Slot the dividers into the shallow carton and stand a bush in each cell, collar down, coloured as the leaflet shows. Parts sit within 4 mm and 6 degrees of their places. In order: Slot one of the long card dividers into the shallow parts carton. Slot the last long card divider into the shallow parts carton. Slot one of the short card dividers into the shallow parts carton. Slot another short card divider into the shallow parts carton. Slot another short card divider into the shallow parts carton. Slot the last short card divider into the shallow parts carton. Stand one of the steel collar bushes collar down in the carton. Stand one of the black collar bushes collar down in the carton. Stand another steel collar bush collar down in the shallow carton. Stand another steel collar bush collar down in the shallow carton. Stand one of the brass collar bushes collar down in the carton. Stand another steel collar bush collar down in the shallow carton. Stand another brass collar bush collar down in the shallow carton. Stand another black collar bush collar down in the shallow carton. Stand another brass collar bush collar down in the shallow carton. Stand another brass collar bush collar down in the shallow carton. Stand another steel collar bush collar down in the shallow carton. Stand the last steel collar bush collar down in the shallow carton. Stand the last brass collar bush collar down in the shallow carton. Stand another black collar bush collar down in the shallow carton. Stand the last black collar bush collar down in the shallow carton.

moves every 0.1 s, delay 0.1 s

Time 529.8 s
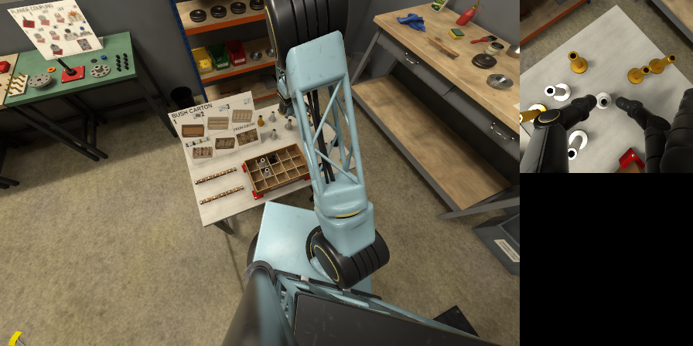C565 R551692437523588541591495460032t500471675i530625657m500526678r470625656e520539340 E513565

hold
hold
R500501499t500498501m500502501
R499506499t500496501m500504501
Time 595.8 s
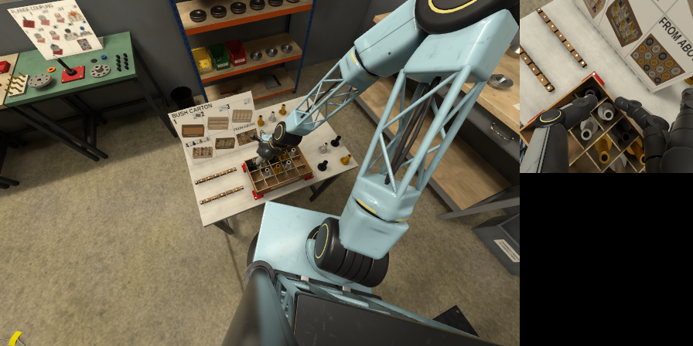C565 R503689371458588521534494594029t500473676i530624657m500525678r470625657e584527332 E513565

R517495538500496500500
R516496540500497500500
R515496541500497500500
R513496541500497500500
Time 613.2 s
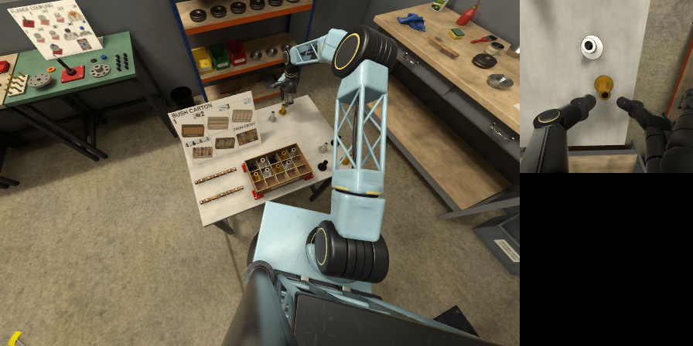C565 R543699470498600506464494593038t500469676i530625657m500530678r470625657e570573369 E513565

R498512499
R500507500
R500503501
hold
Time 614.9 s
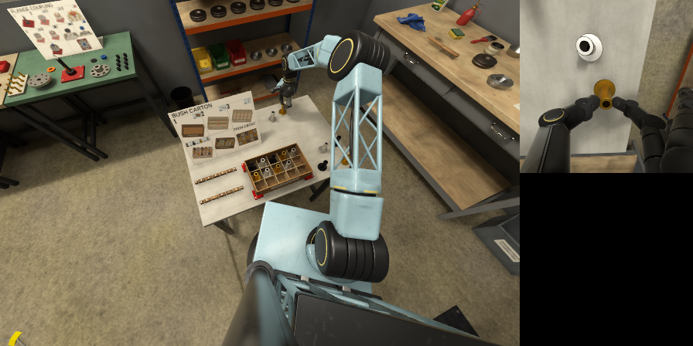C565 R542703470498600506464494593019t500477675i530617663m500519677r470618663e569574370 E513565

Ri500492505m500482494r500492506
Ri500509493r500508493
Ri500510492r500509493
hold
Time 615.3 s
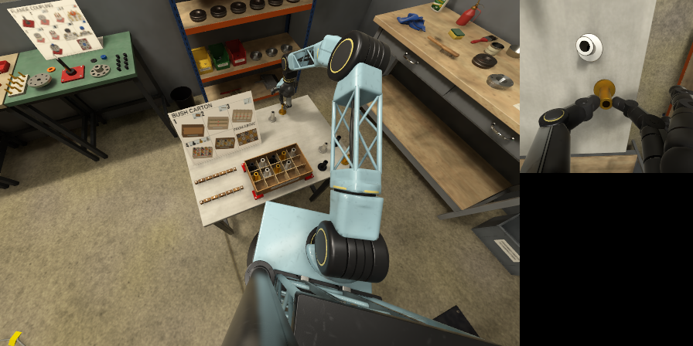C565 R542703470498600506464493593018t500478676i530615665m500519678r470615665e569574370 E513565

Ri500508493r500509493
Ri500505496m500483493
hold
Ri500502498r500502498
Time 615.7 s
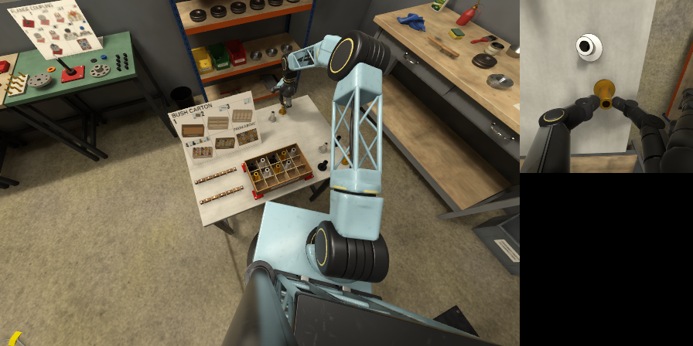C565 R542703470498600506464493593018t500478676i530625656m500519678r470625656e569574370 E513565

hold
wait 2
R501489500
R501478500
R501466500
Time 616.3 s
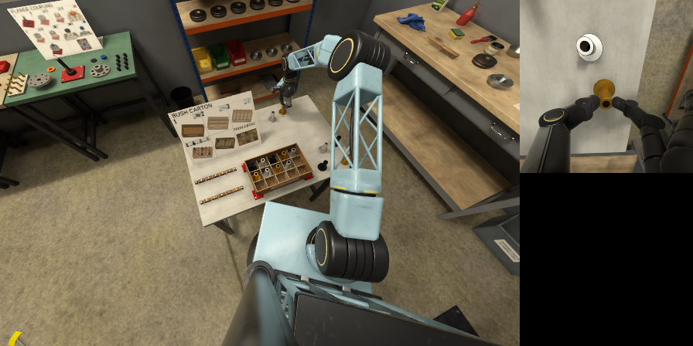C565 R543701470498600506464493593018t500478676i530626655m500519678r470626656e570571368 E513565

R500461499e505481491
R500460498
R501464493
R502473480
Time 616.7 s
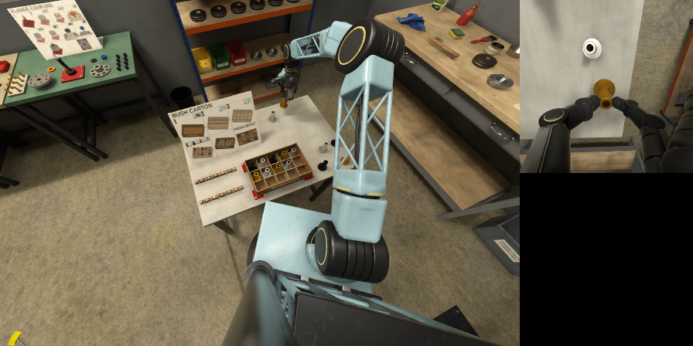C565 R543685469498600507464493593018t500478676i530626655m500519678r470626656e571562364 E513565

R504483467
R506489461
R505492461
R504494463
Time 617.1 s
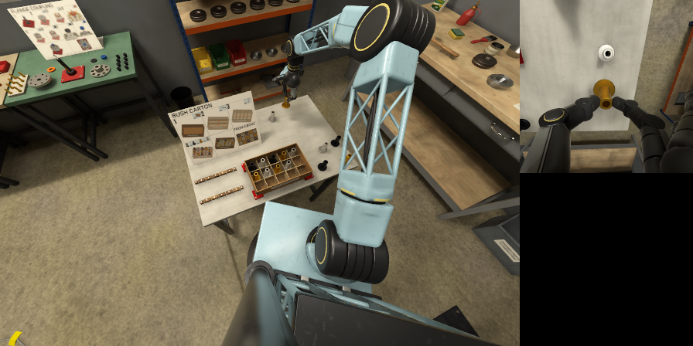C565 R544678456498600507464493593018t500478676i530626655m500519678r470626656e574548354 E513565

R505495464
R506494463
R507494462
R507495462
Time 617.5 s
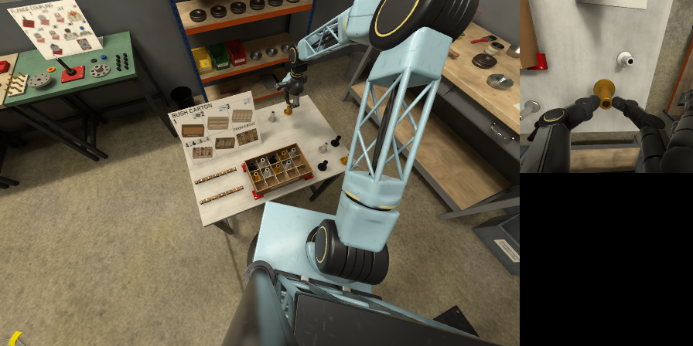C565 R547676440498600507464493593018t500478676i530626655m500519678r470626656e576537345 E513565

R506497463
R505498462
R505498461
R506498460e506483479
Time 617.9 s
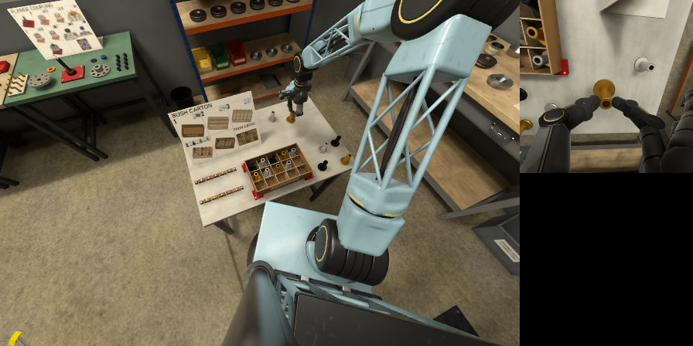C565 R549676423498600507464493593018t500478676i530626655m500519678r470626656e576528335 E513565

R505499460e506484479
R506499461e503484480
R505499461e501485480
R506500461e500486480
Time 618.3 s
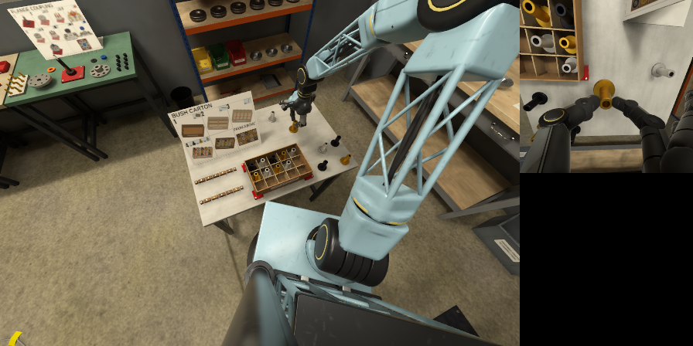C565 R551676406498600507464493593018t500478676i530626655m500519678r470626656e578521326 E513565

R506500460499500501500e500487479
R506500461
R505501462499500500500
R505501462
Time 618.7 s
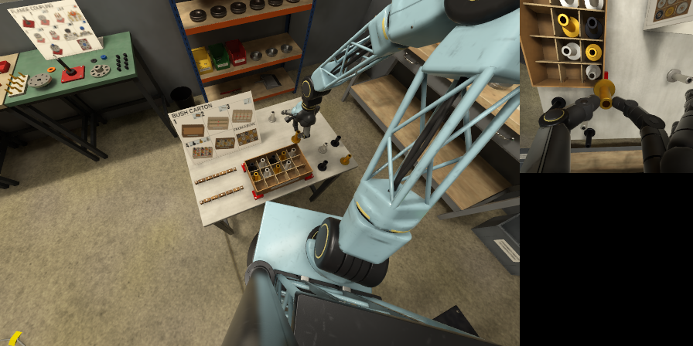C565 R553676390498600507464493593018t500478676i530626655m500519678r470626656e577515317 E513565

R504502462
R505504462
R506508465
R504518477
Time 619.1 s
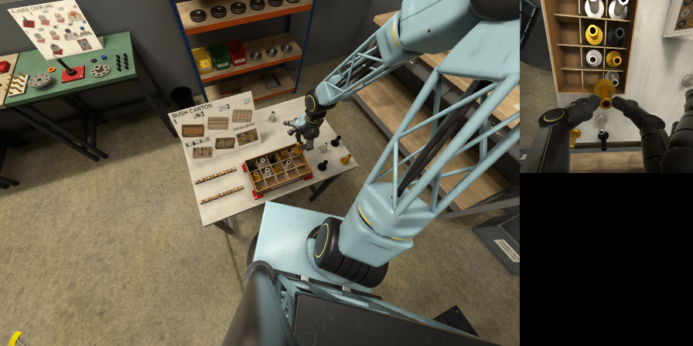C565 R555678373498600507464493593018t500478676i530626655m500519678r470626656e576511310 E513565

R501527490499500500500
R499527498
R500518500
R501508500
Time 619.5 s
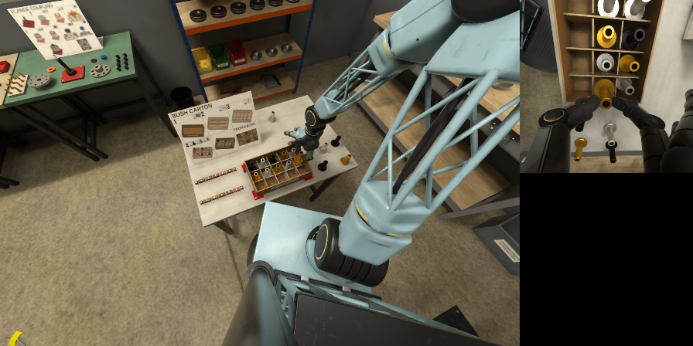C565 R556688369498600506464494593018t500478676i530626655m500519678r470626656e574515318 E513565

R500503501
hold
hold
hold
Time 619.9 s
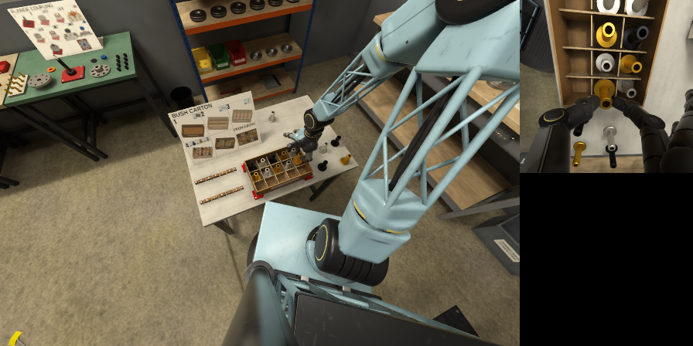C565 R556690369498600506464494593018t500478676i530626655m500519678r470626656e574516319 E513565

R502500501
R504501502
R503502502
R501504500
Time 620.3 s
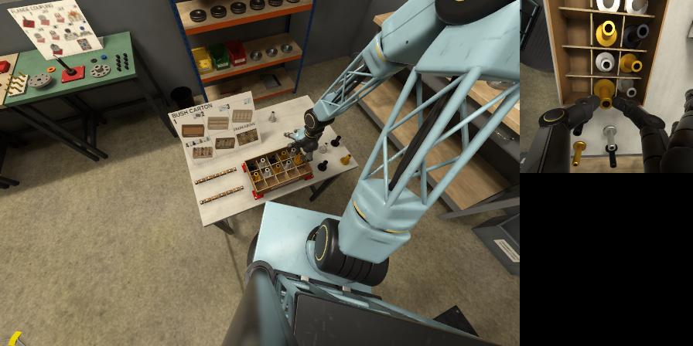C565 R557691370498600506464494593018t500478676i530626655m500519678r470626656e575516320 E513565

R499509500
R499513500
R500517500
R501518499
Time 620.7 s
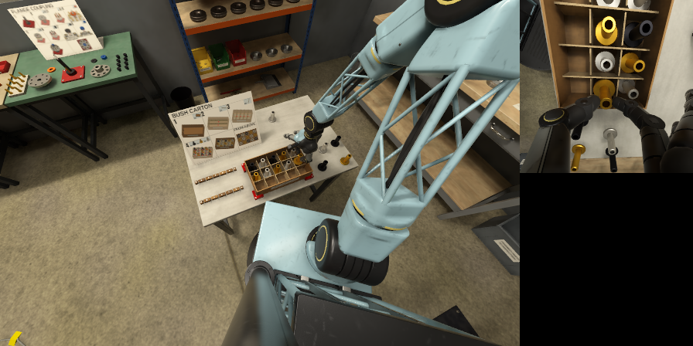C565 R556695370498600506464494593018t500478676i530626655m500519678r470626656e573520326 E513565

R501515500
R500511501
R500506501
R500503500
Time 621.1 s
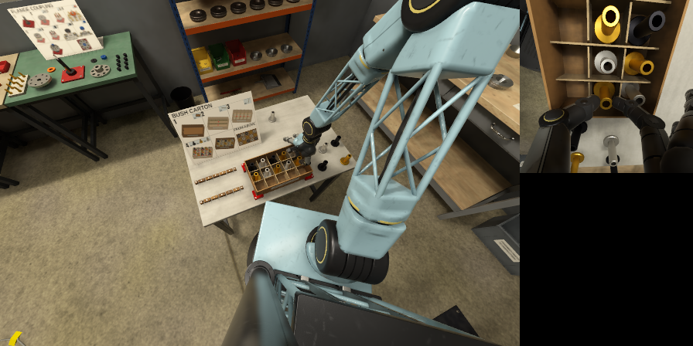C565 R557702370498600506464494593018t500478676i530626655m500519678r470626656e571523331 E513565

hold
hold
hold
R500500499
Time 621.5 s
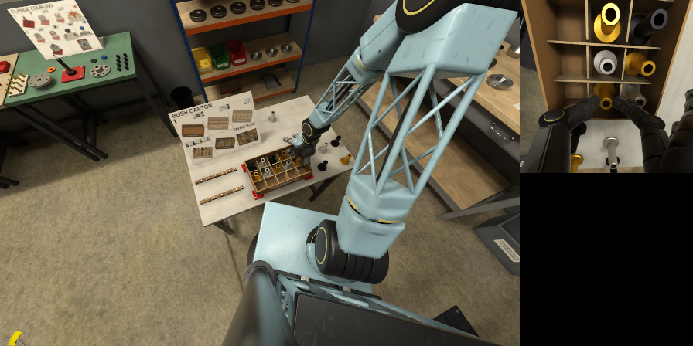C565 R557702370498600506464494593018t500478676i530626655m500519678r470626656e571524331 E513565

R500500498
hold
R500500499
hold
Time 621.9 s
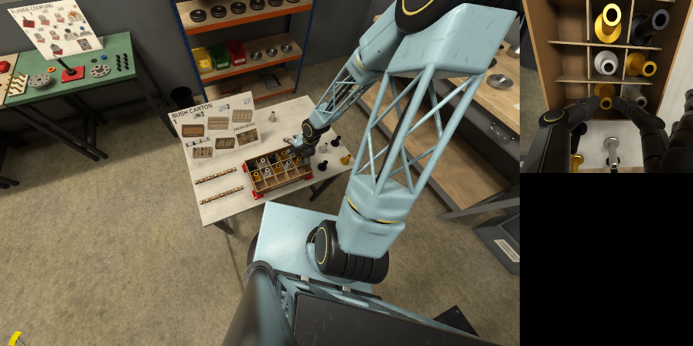C565 R557703370498600506464494593018t500478676i530626655m500519677r470626656e570524331 E513565

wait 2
R500501500t500506498m500491497
Rt500499500m500499500
Rm500501500
Rt500499500
Rt500499500m500501500
Rt500499500
Rt500495500m500505500
Rt500494500i500499501m500506500r500499501
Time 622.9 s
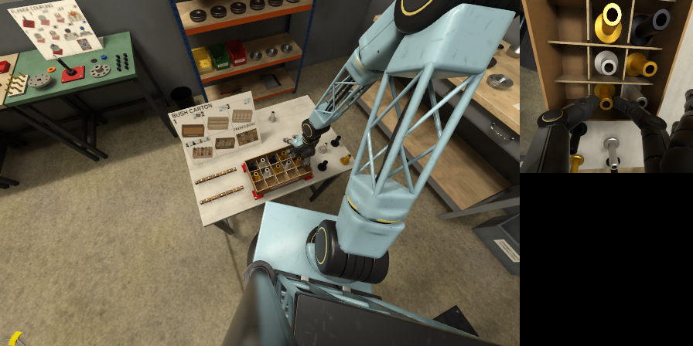C565 R557703370498600506464494593024t500475676i530626655m500522678r470626656e570524331 E513565

Rt500496500m500505500
Rm500502500
hold
hold
R500489500
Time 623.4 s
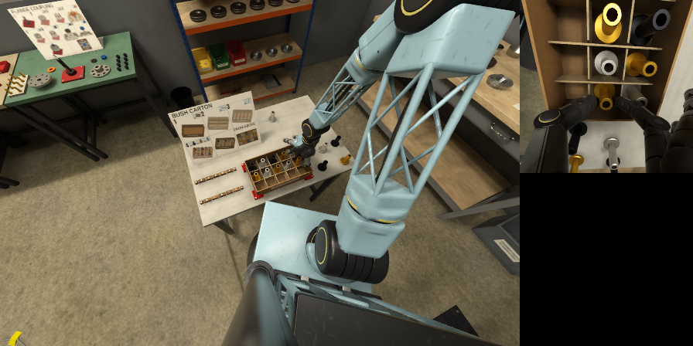C565 R557703370498600506464494593033t500471676i530625656m500527678r470625656e570524331 E513565

R499478501
R498470507499499502500
R495469515498497504500e528490479
R492475527497495506500e532500491
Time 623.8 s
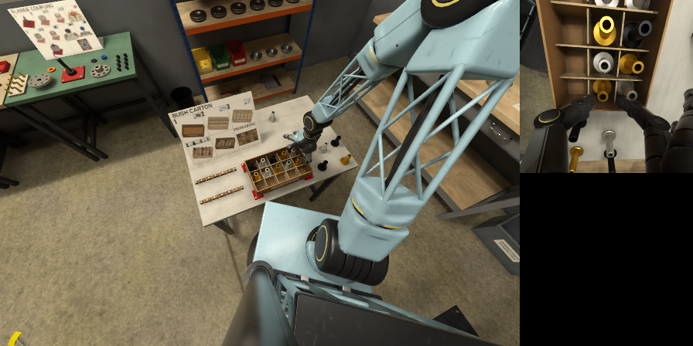C565 R556692373496600505462494592033t500471676i530625656m500527678r470625656e577518322 E513565

R488483536496494508500e534511505
R487489541496495508500e531518514
R486492542497496507500e525520519
R485495541498496506500
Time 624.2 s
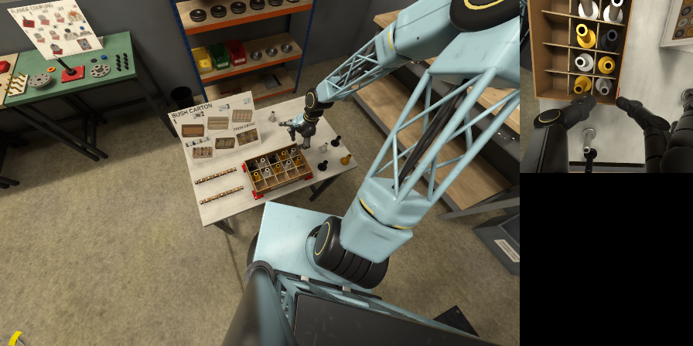C565 R550685389486599499456495589033t500471676i530625656m500527678r470625656e588524327 E513565

R485498542498496506500
R485499543497496505500
R484498543497497505500
R484499542498497505500
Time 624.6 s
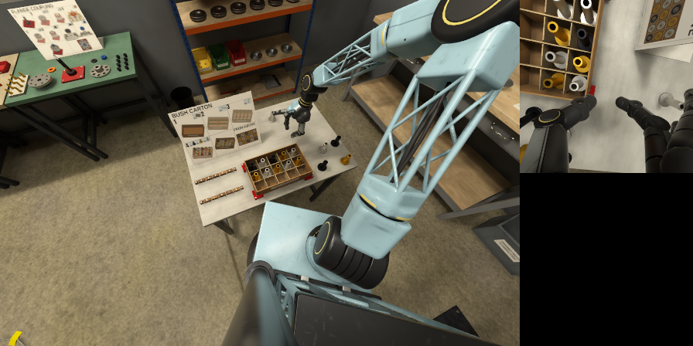C565 R543685407479597493451495587033t500471676i530625656m500527678r470625656e593535338 E513565

R486500541498497505500
R486501541498496505500
R485502541498496505500
R484502541498497505500
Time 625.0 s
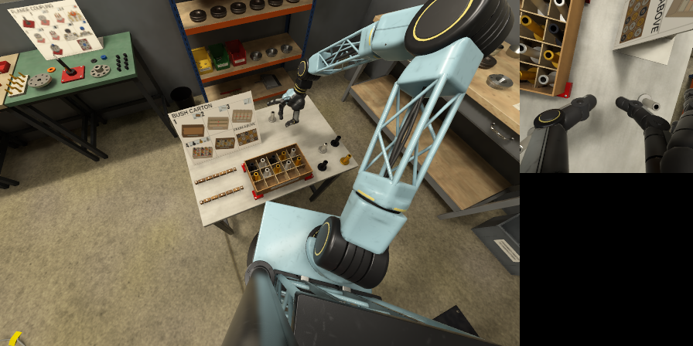C565 R537685425472595488446495584033t500471676i530625656m500527678r470625656e594548349 E513565

R484502541498497505500
R485504542497496505500
R486508543497496505500
R486512541496495506500
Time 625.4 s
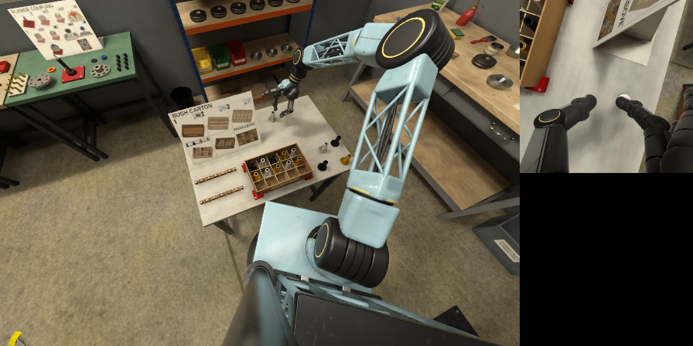C565 R530686443466592481442495581033t500471676i530625656m500527678r470625656e591566362 E513565

R486513537496495506500
R490514527497496505500
R494513515498498503500
R497508506500499502500
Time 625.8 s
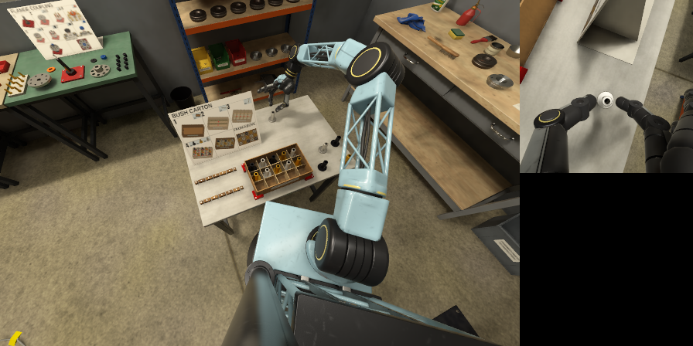C565 R526692454461588474437495578033t500471676i530625656m500527678r470625656e586585371 E513565

R500504503
R501501501500500500500
hold
hold
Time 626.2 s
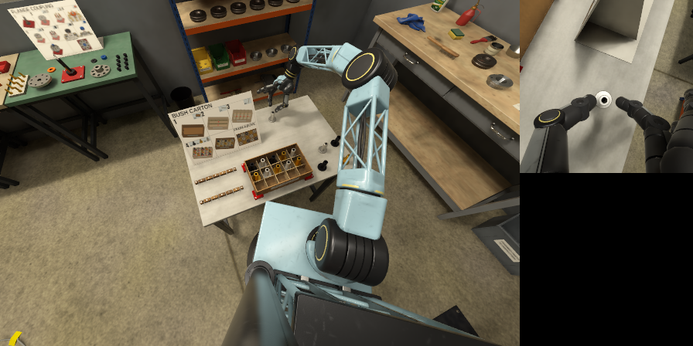C565 R526693455461588474437495577033t500471676i530625656m500527678r470625656e585587372 E513565

hold
R500506500t500499500m500502500
R500513500t500496500m500504500
R501520500
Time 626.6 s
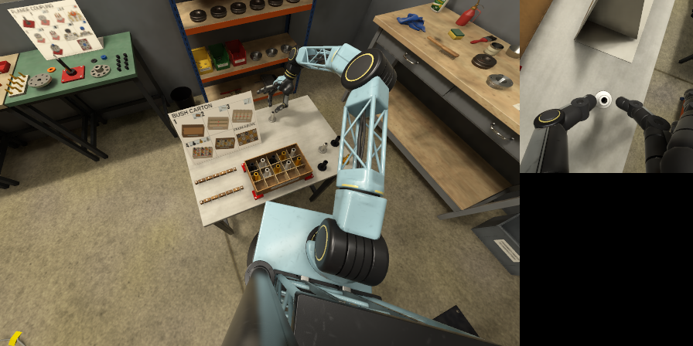C565 R526696455461588474437495577035t500470676i530625656m500528678r470625656e585588372 E513565

R501521500501500501500
R501517500t500499500
R501510500
R500505500
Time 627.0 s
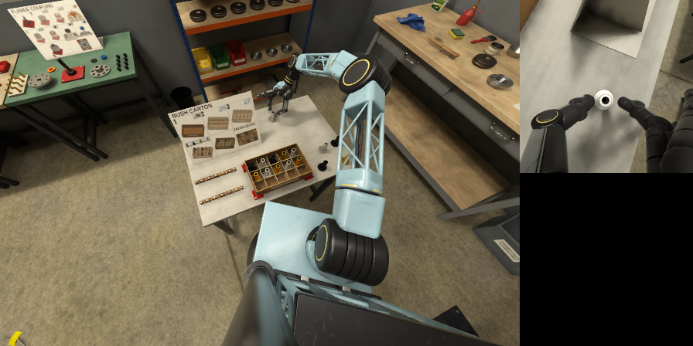C565 R526703456460588474437494577040t500467676i530625656m500530678r470625656e585593373 E513565

hold
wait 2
Rt500502500m500498500
Rt500505500m500495500
Rt500509500m500491500
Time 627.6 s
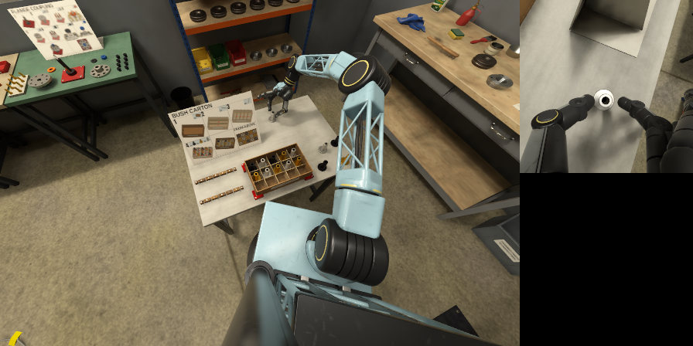C565 R526704456460588474437494577039t500468676i530625656m500530678r470625656e585593373 E513565

Rt500504500i500500501m500498500
R500501500t500506499i500498503m500492498r500497502
Rt500501500i500500501m500499500r500499500
Rt500504500m500496500
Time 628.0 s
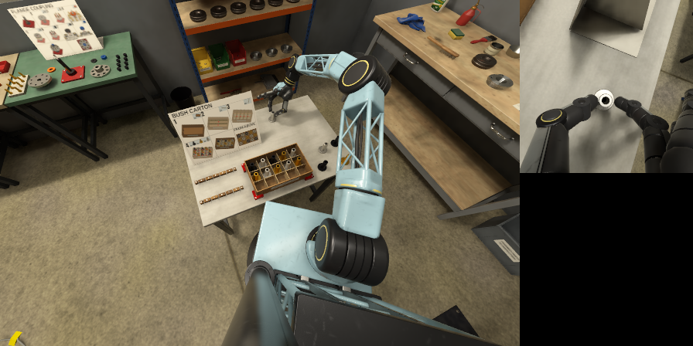C565 R526704456460588474437494577025t500474676i530625657m500523677r470623658e585593373 E513565

Rt500502500m500498500r500502499
Rt500509497i500497503m500487495r500499502
Rt500515494i500493506m500478490r500495505
Rt500514495m500481492r500493506
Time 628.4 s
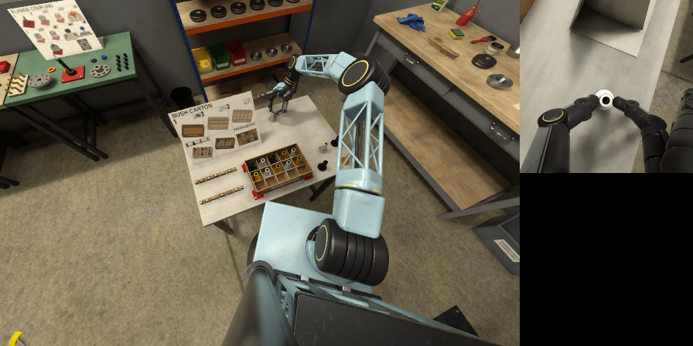C565 R526704456460588474437494577019t500477675i530623658m500519677r470624657e585593373 E513565

Rt500513495i500492506m500481493r500492507
Rt500514495i500492506m500480492r500492506
Rt500516494i500492506m500478491r500492506
Ri500492505m500477491r500492506
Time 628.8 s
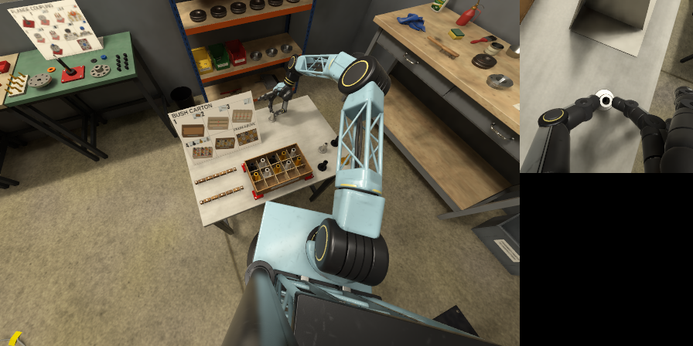C565 R526704456460588474437494577018t500478675i530614666m500518676r470615665e585593373 E513565

Ri500492505r500492505
Ri500492505r500493504
Ri500492505r500497502
Rt500515494m500479491r500495503
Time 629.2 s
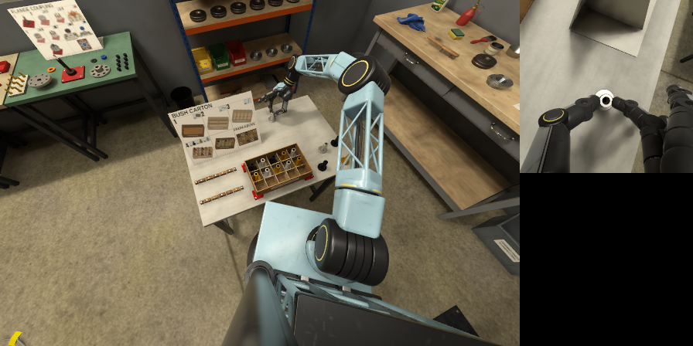C565 R526704456460588475437494577017t500478675i530604672m500518677r470605671e585593373 E513565

hold
Rt500514495i500499500m500481492r500497501
Ri500506496r500506496
Ri500511493r500511493
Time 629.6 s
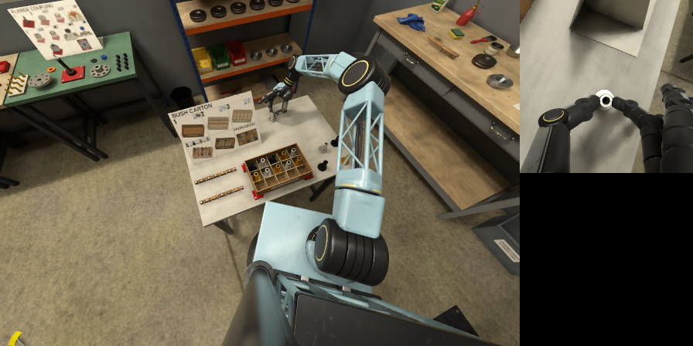C565 R526704456460588475437494577017t500478675i530599675m500518677r470602673e585593373 E513565

Ri500511493r500511493
Ri500511493r500511492
Ri500511492r500510492
Ri500510492r500510492
